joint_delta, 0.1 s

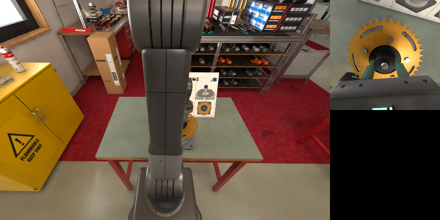R joints 2 18 115 0 47 -19, 373 -77 146, 0 0 -100, 30 -95 0, 50. Torso joints 449. Base. Head 0 45. Camera -88 0 693, 71 0 -71, 0 -100 0

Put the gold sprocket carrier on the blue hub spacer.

R499505502500493501488 B500500500
